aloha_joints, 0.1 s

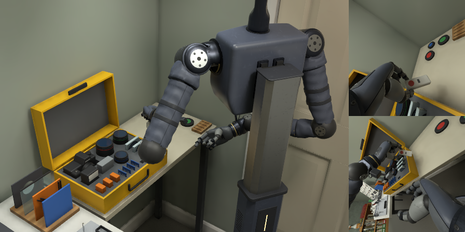R joints -24 12 -35 104 69 -48 22, 174 112 159, -51 85 -9, 78 42 -47, 35, tips 15 12 124, 15 81 125, 7 44 74, -10 41 66, -21 39 59. L joints -30 35 -14 123 -22 -36 32, 392 269 155, 39 22 -89, -90 30 -32, 14, tips 16 -27 124, 15 -67 126, 7 -45 62, -10 -43 56, -22 -42 51. Torso joints 881. Base. Camera -1263 836 1290, 78 -32 -53, -37 -93 3
[-0.516, 0.613, -0.240, 2.145, -0.378, -0.630, 0.553, 0.14, 0.016, -0.027, 0.124, 0.015, -0.067, 0.126, 0.007, -0.045, 0.062, -0.010, -0.043, 0.056, -0.022, -0.042, 0.051, -0.427, 0.216, -0.605, 1.824, 1.203, -0.831, 0.380, 0.37, 0.015, 0.012, 0.124, 0.015, 0.081, 0.125, 0.007, 0.044, 0.074, -0.010, 0.041, 0.066, -0.021, 0.039, 0.059, 0.881, 0.000, 0.000, 0.000]

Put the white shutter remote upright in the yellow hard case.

[-0.620, 0.635, -0.223, 2.193, -0.499, -0.585, 0.507, 0.00, 0.017, -0.042, 0.121, 0.017, -0.051, 0.121, 0.007, -0.045, 0.063, -0.011, -0.043, 0.056, -0.021, -0.041, 0.051, -0.427, 0.217, -0.605, 1.824, 1.203, -0.830, 0.380, 0.37, 0.015, 0.012, 0.124, 0.015, 0.081, 0.125, 0.007, 0.044, 0.074, -0.010, 0.041, 0.065, -0.021, 0.039, 0.059, 0.881, 0.000, 0.000, 0.000]
